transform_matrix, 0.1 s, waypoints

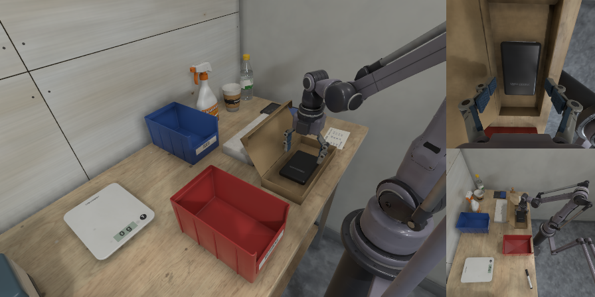R 260 -155 67, 0 -1 -100, -100 0 0, 93. Camera 61 436 552, 53 -59 -61, -77 -63 -6
matrix: 0.005 -1.000 -0.002 0.260 -1.000 -0.005 -0.006 -0.155 0.006 0.002 -1.000 0.067; gripper: 0.093

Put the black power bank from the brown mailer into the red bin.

matrix: 0.005 -1.000 -0.004 0.260 -1.000 -0.005 -0.006 -0.155 0.006 0.004 -1.000 0.047
